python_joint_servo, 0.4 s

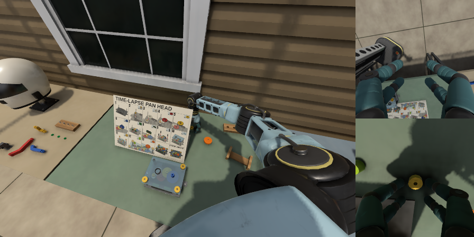R joints 50 44 -63 58 -107 78 -41, 508 -365 19, -10 8 -99, -64 -77 0, 35, tips 19 -26 131, 19 26 131, -19 25 131, -19 -25 131. L joints 96 120 -68 126 -75 113 44, 236 472 372, 0 0 -100, 82 57 0, 40, tips 19 28 131, 19 -28 131, -19 -28 131, -19 27 131. Torso joints 797. Base. Head -30 48. Camera 121 -39 675, 58 -33 -74, -50 -87 0
right.servo_j([0.869, 0.774, -1.101, 1.016, -1.859, 1.357, -0.720])
right.gripper.move(0.035)
right.move_thumb(0.019, -0.026, 0.131)
right.move_index(0.019, 0.026, 0.131)
right.move_middle(-0.019, 0.025, 0.131)
right.move_ring(-0.019, -0.025, 0.131)
left.servo_j([1.673, 2.091, -1.182, 2.203, -1.317, 1.977, 0.765])
left.gripper.move(0.040)
left.move_thumb(0.019, 0.028, 0.131)
left.move_index(0.019, -0.028, 0.131)
left.move_middle(-0.019, -0.028, 0.131)
left.move_ring(-0.019, 0.027, 0.131)
torso.move(0.797)
base.move(0.000, 0.000, 0.000)
head.move(-0.524, 0.838)

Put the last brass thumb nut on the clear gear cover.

right.servo_j([0.868, 0.775, -1.101, 1.018, -1.860, 1.356, -0.719])
right.gripper.move(0.023)
right.move_thumb(0.019, -0.019, 0.131)
right.move_index(0.019, 0.018, 0.131)
right.move_middle(-0.019, 0.018, 0.131)
right.move_ring(-0.019, -0.019, 0.131)
left.move_ring(-0.019, 0.029, 0.131)
